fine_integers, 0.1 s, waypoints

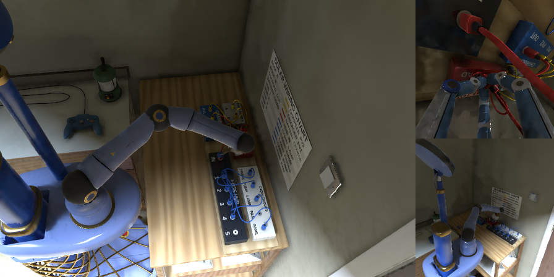R 644 245 858, 5 54 -84, 8 84 54, 5, tips 0 -5 143, 12 5 144, -12 5 144. Base. Camera 350 -536 2098, 12 55 -83, 99 -15 4
64354,24467,85841,1493,29838,8748,471,0,-539,14293,1160,506,14421,-1193,520,14429,0,0,0

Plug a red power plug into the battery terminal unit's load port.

62654,25019,85808,1491,29877,8879,590,0,-397,14185,-1536,-1,12720,1409,19,12830,34,42,3
